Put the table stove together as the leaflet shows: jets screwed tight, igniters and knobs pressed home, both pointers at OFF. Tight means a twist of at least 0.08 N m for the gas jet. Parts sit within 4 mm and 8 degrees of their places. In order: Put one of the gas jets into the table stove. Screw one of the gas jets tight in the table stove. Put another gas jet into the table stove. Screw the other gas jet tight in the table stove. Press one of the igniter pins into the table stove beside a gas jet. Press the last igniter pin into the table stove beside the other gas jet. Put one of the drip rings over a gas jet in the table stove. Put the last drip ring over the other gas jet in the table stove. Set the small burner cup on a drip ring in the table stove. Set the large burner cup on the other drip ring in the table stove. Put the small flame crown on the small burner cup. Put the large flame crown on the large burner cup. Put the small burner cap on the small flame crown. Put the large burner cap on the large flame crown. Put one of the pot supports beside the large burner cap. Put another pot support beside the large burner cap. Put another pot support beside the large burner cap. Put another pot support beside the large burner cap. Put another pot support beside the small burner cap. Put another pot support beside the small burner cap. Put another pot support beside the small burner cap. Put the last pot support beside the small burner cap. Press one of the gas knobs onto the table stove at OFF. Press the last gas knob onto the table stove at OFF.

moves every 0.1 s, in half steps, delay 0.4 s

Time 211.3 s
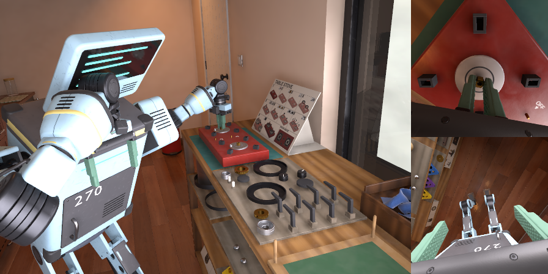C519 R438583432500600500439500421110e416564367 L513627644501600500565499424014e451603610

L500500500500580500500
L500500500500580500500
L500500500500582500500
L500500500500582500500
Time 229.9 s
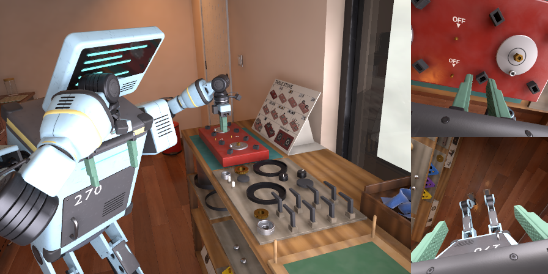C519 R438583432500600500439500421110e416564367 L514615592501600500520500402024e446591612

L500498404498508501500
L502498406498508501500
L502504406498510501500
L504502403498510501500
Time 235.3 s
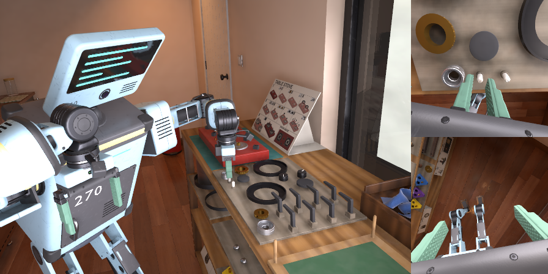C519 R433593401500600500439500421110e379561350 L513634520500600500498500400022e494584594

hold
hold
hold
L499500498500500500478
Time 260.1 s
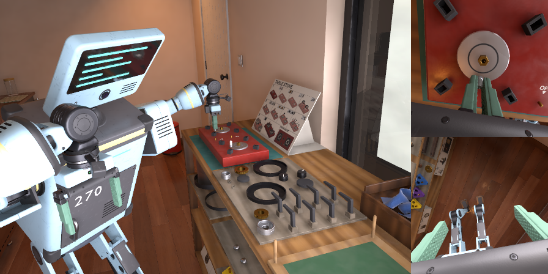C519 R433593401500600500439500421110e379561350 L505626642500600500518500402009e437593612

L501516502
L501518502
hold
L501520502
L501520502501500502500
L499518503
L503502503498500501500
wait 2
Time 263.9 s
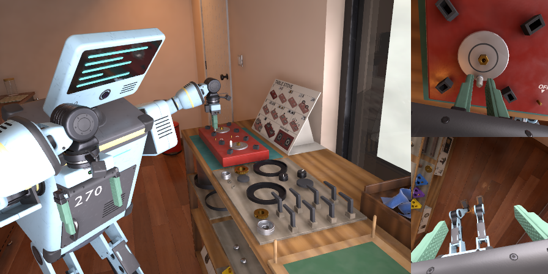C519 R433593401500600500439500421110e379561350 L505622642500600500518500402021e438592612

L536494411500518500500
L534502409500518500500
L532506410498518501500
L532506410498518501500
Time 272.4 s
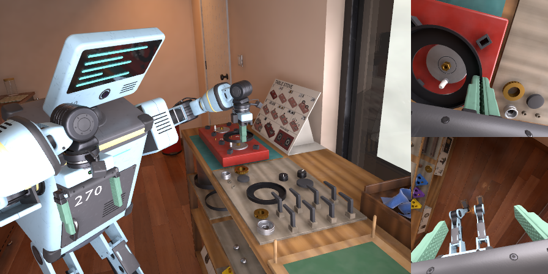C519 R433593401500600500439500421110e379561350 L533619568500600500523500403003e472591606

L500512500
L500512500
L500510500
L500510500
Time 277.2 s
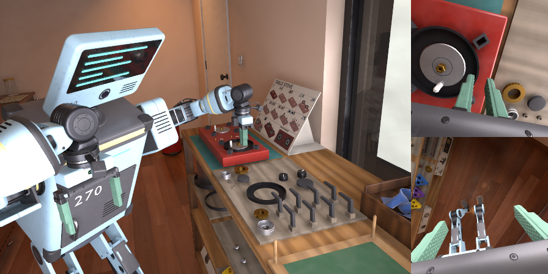C519 R433593401500600500439500421110e379561350 L532618564500600499520499402019e475591605

L501504408500526500500
L499502407498526501500
L499500409498524501500
L499500409500524500500
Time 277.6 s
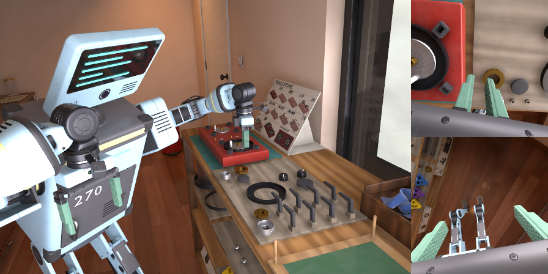C519 R433593401500600500439500421110e379561350 L533617546500600500502500400019e486587599

L499502409500526500500
L500504411498526501500
L503504412498524501500e551480441
L505504411498526501500
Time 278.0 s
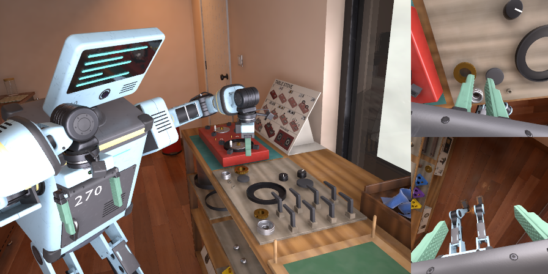C519 R433593401500600500439500421110e379561350 L533617526500600500483500401019e499581590

L505506411498526501500
L503506412499524498500
L501510415499524498500
L502526423500522500500
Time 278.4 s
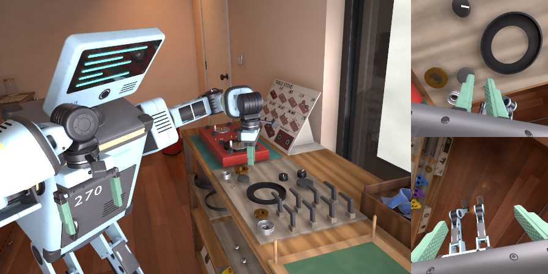C519 R433593401500600500439500421110e379561350 L533618507499600500465500406019e510576577

L504544435498516501500
L504552456498508501500
L501548478e508502480
L499536492
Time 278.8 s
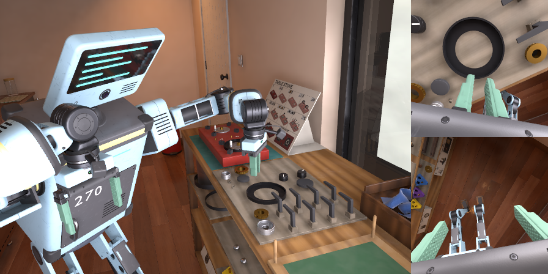C519 R433593401500600500439500421110e379561350 L534620488500600500448500414019e518572561

L501520496499500498500
L499510498e500496500
L500502500
hold
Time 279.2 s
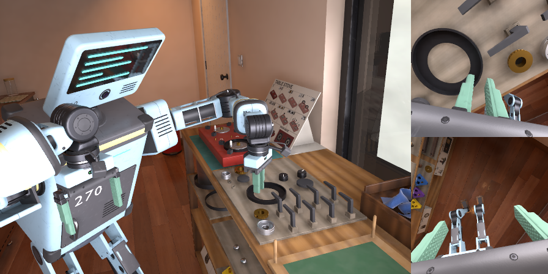C519 R433593401500600500439500421110e379561350 L534630480499600500444499417019e520573556

hold
hold
L500502500
L498506501
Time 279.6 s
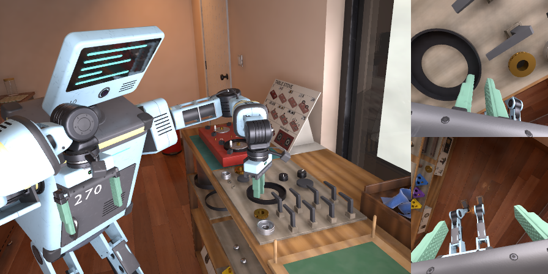C519 R433593401500600500439500421110e379560350 L534632480499600500444499417019e520572555

L498510501
L498510501
L497510499500502500500
L497512499
L498512501
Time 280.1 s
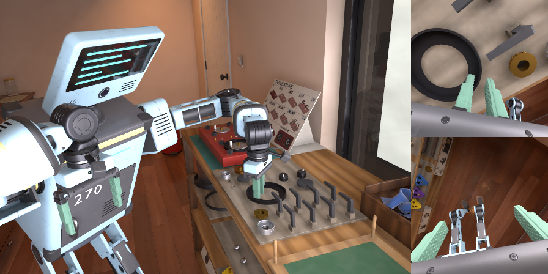C519 R433593401500600500439500421110e379560350 L534633480500600500444500417019e520573555

L498512501
L498512501
L500512500499500498500
L500510500
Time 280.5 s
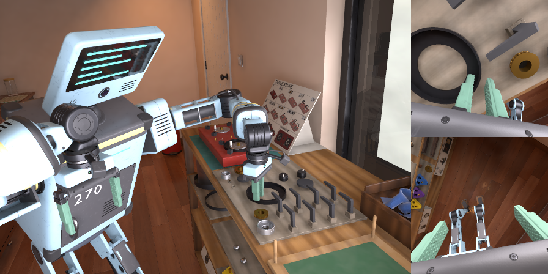C519 R433593401500600500439500421110e379560350 L533636480500600500443500418019e520573555

L500506500
hold
hold
L500500500500500500481
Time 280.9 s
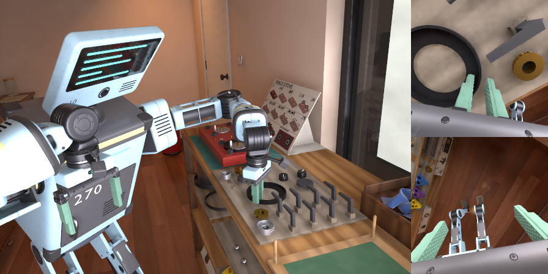C519 R433593401500600500439500421110e379560350 L533638480500600500443500418019e520574555

hold
hold
hold
hold
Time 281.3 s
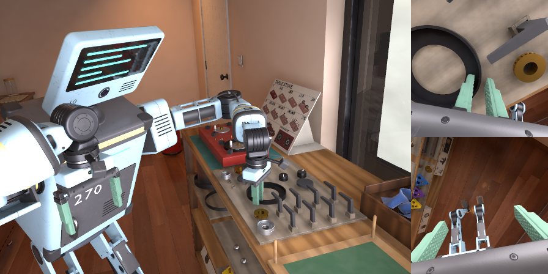C519 R433593401500600500439500421110e379560350 L533639480500600499443500418019e520574555

hold
L500488500
L500472500
L500448500
L501430502
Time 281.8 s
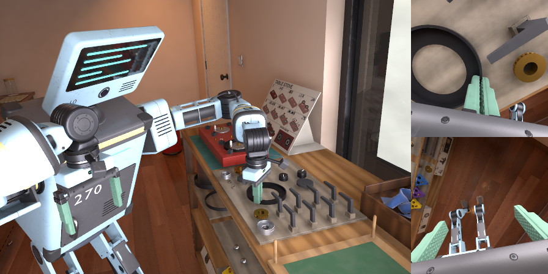C519 R433593401500600500439500421110e379560350 L533639480500600499443500418003e520574555

L501418502
L499416504e494476502
L500424523500496500500
L498440547501490502500
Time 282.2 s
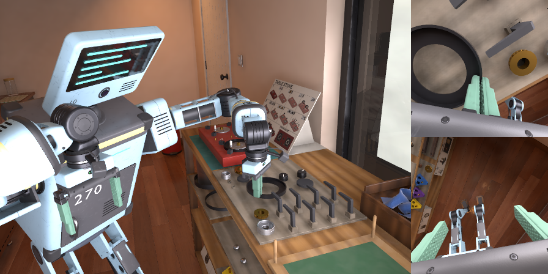C519 R433593401500600500439500421110e379560350 L533629480500600499443499418003e519570556

L499462568500486500500
L498486579502484499500
L499496585502484499500
L497496588503484501500
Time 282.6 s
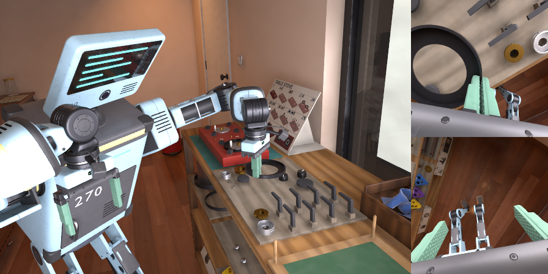C519 R433593400500600500439500421110e379561350 L533613485500600499446499416003e517566561

L499496587503484501500
L499496585500484500500
L497496586500484500500
L497496586502482499500
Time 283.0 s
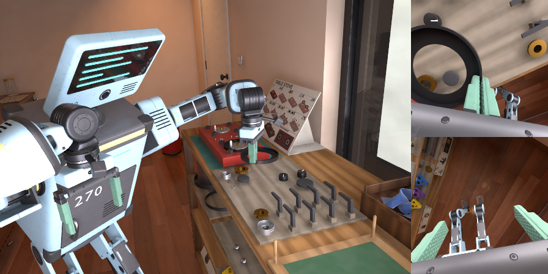C519 R433593401500600500439500421110e379561350 L533611503500600499456499410003e510571576

L497498586502482499500
L495500587502484499500
L495498589503484501500e451536541
L498498590501484502500
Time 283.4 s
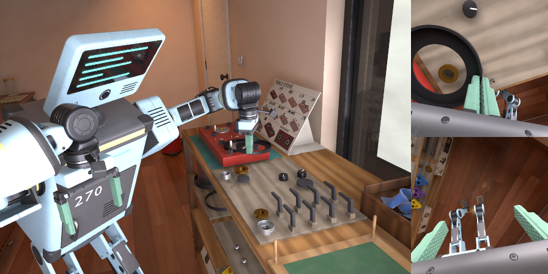C519 R433593401500600500439500421110e379561350 L532610522500600499468499405003e500579588

L495498587500484500500e449524535
L490502584502486499500e443512537
L485500584502486499500e439500537
L486500586502488499500e437500533
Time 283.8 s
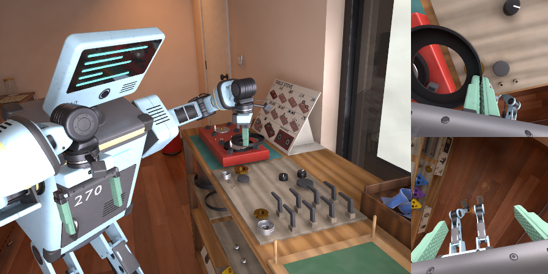C519 R433592401500600500439500421110e379561350 L531610538500600499478499402003e492585595

L486500586502488499500e440500528
L486502586503488501500e443500525
Re500500500 L485502584501488502500e443498520
L486500586500488500500
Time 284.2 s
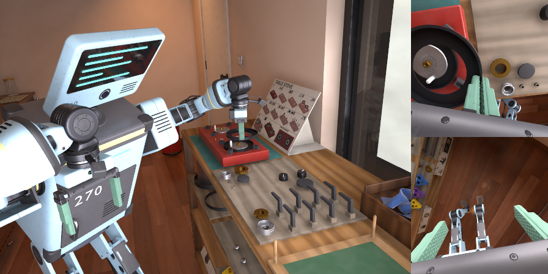C519 R433593401500600500439500421110e379561350 L529610559500600499490499401003e476589605

L486498586502488499500e450498514
L483498584502488499500
L483500584502486499500e455496510
L484500586500486500500
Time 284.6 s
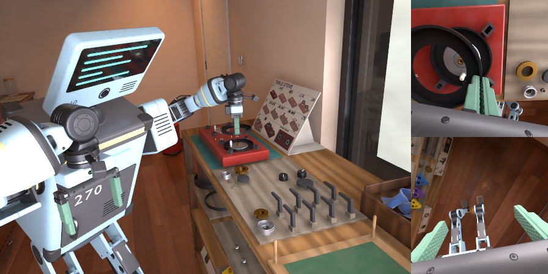C519 R433593401500600500439500421110e379561350 L526611578500600499499499400003e464589609

L484502586501488502500
L484502586502488499500
L483500584502488499500
L482498585502488499500e475490502
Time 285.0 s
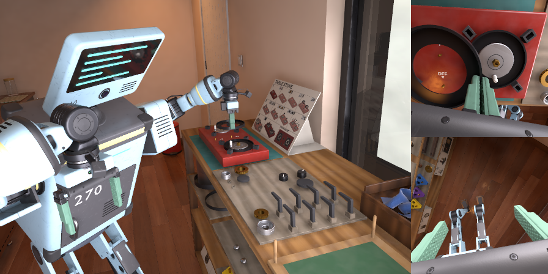C519 R433593401500600500439500421110e379561350 L522611596500600499508499400003e454589612

L483502583503488501500
L486506575502488499500
L490516556502490499500
L494526536
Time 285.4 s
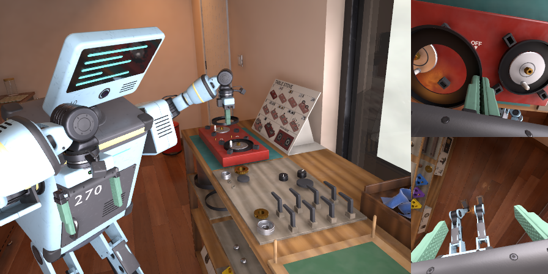C519 R433593401500600500439500421110e379561350 L519611615500600499517499401003e449588612

L498524518
L500518506
hold
hold
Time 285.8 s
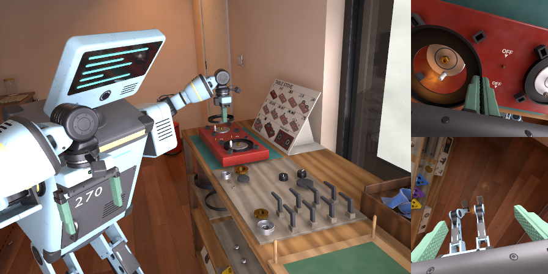C519 R433593401500600500439500421110e379561350 L517614627500600500524500403003e447588612

hold
L502502499
L504506501
L504508501
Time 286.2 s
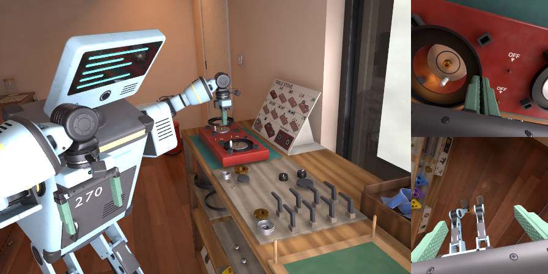C519 R433593401500600500439500421110e379561350 L517617628500600500524500403003e446589612

L502508499
L500510500
L498510501
L501510502
L501510502
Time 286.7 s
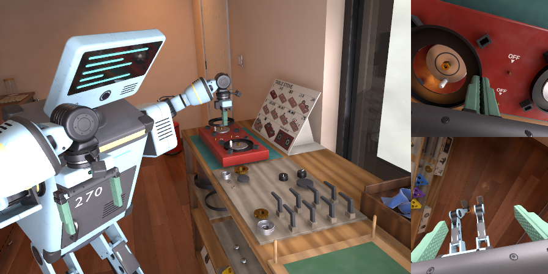C519 R433593401500600500439500421110e379561350 L517618628500600500523500403003e446589612

L500512500
L500510500
L500510500
L501510502
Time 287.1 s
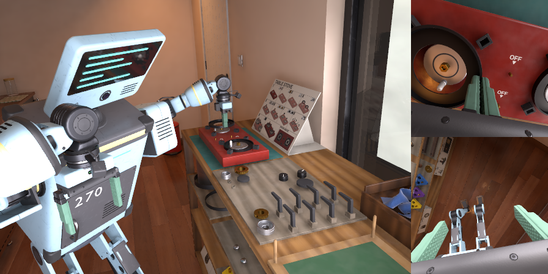C519 R433593401500600500439500421110e379561350 L517620628500600500523500403003e446590612

L501510502
L500508500
hold
L498500501
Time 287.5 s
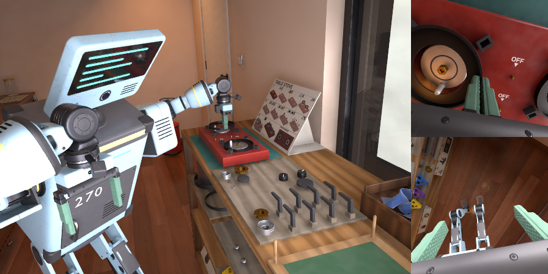C519 R433593401500600500439500421110e379561350 L517623628500600500523500403003e446591612

hold
hold
hold
L502500499
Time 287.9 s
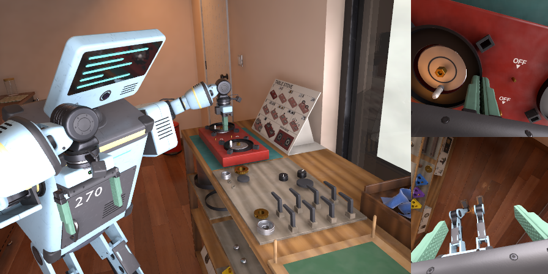C519 R433593401500600500439500421110e379561350 L517625629500600500523500403003e445592612

L501502497
L501504497
L499504498
L500504500
L500504500
L500504500
L500504500
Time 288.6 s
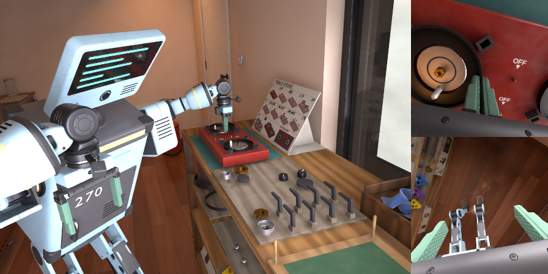C519 R433593401500600500439500421110e379561350 L518625628500600500524500403003e445592612

L500504500
L500504500
hold
L502504499
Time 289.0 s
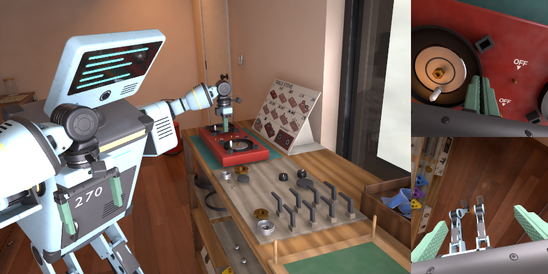C519 R433593401500600500439500421110e379561350 L517626628500600500524500403003e445592612

L502504499
L502504499
L500506500
L500506500
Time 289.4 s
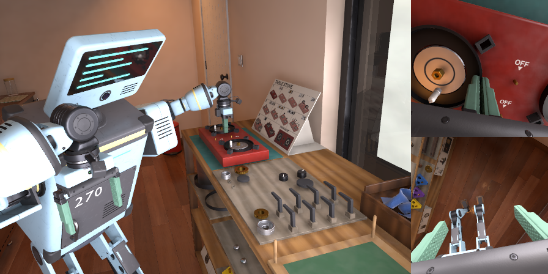C519 R433593401500600500439500421110e379561350 L517627628500600500524500403003e445593612

L500506500
L500500500
hold
hold
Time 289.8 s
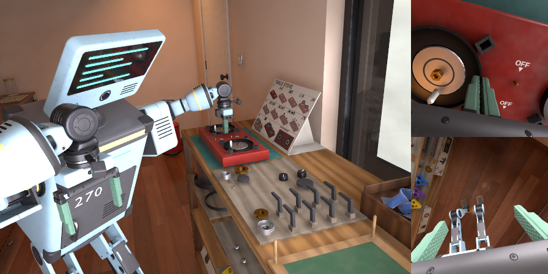C519 R433593401500600500439500421110e379561350 L517628628500600500524500403003e445593612

hold
hold
hold
L502500499498500501516
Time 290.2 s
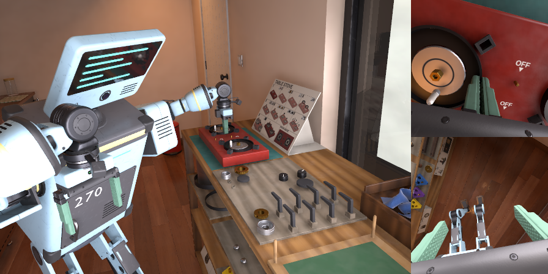C519 R433593401500600500439500421110e379561350 L517628628500600500524500403003e445593612

hold
hold
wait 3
L500486500
L500470500
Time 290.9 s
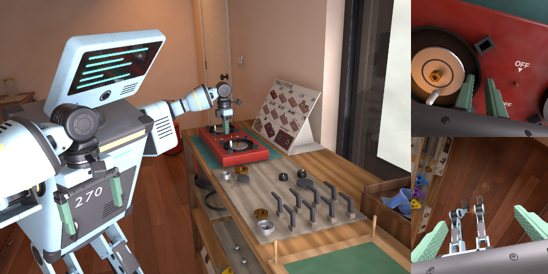C519 R433593401500600500439500421110e379561350 L518628628500600499524499403019e445593612

L500450494
L498440482500502500505
L498450454500506500500
L499470426500508500504
L500488411501510502500
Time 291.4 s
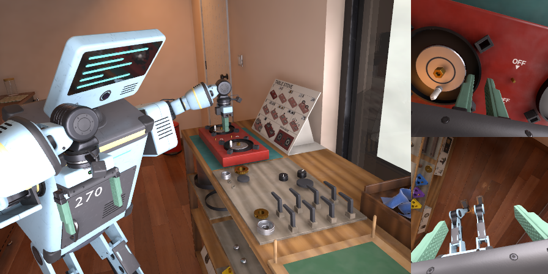C519 R433593401500600500439500421110e379561350 L518622628500600499524499403019e446591612

L499496407500510500505
L501500406500510500500
L501500406498510501504e516500498
L503500408498510501500
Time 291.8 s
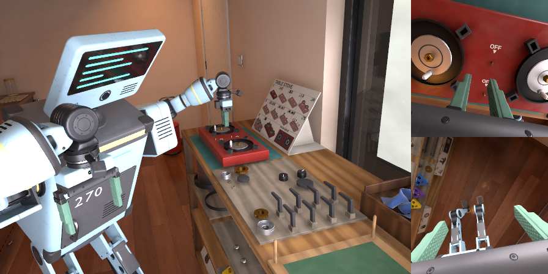C519 R433593401500600500439500421110e379561350 L517615614500600500518500402028e447591612

L501500408498510501505
L499502407498510501500
L497502408498510501504
L498500410500510500500
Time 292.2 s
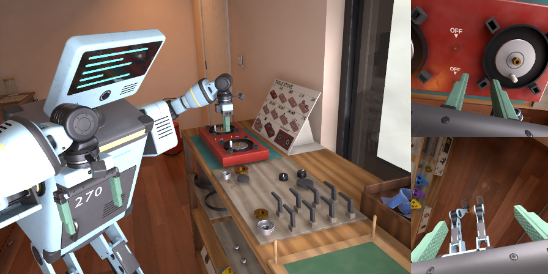C519 R433593401500600500439500421110e379561350 L517614594500600500511500401037e450592612

L498498410500510500500
L497502408498512501500e545486490
L493506409498514501500
L489510410498516501500
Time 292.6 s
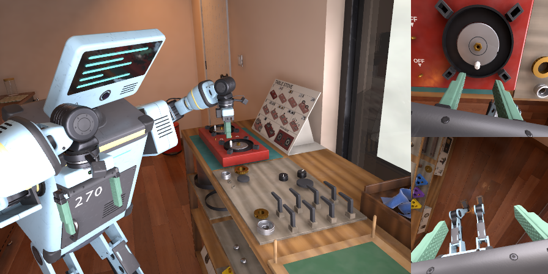C519 R433593401500600500439500421110e379561350 L517615575500600500504500400046e457591611

L487510411498516501506
L486514412500516500500
L484518412500516500500
L483530421498516501497
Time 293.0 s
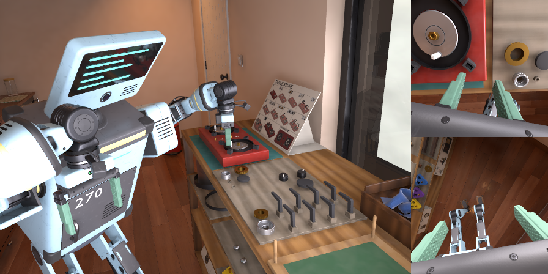C519 R433593401500600500439500421110e380562350 L515616555500600500494500400046e468589608

L488542436498514501500
L495550462
L498550484
Re500498500 L501538496e496512501
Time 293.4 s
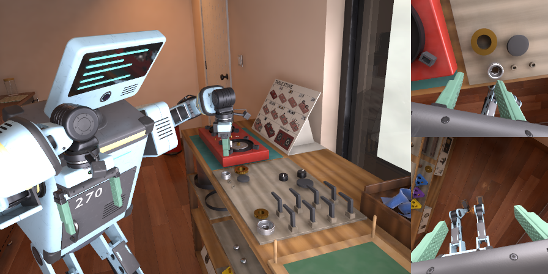C519 R433593401500600500439500421110e380562350 L512620537500600500482500402049e480587603

L499522498
L501510497
hold
hold
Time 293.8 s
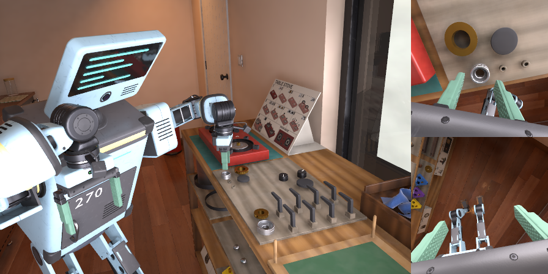C519 R433593401500600500439500421110e380562350 L511630531500600500479500402049e483587601

hold
L496508501
L494518502
L496524501
L497526499
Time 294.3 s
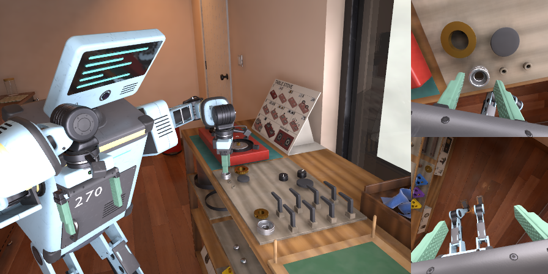C519 R433593401500600500439500421110e380562350 L511631531500600500479500402049e483588601

L497522499e496512501
L500518500
L502512499
L500508500
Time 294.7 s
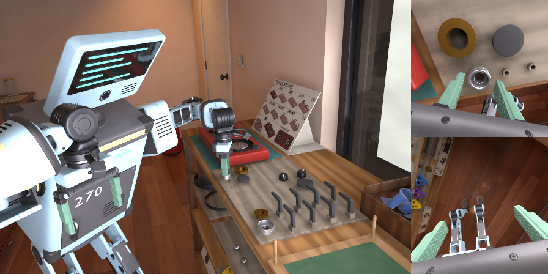C519 R433593401500600500439500421110e380562350 L510636531500600500479500402049e482588602

hold
hold
hold
L500500500500500500460
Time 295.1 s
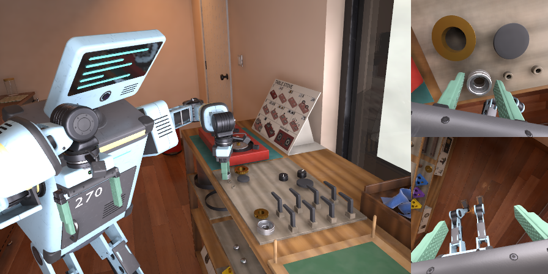C519 R433593401500600500439500421110e380562350 L510639531500600500479500402049e482590602

L500500500500500500460
L500500500500500500460
L500500500500500500490
L500500500500500500490
L500500500500500500490
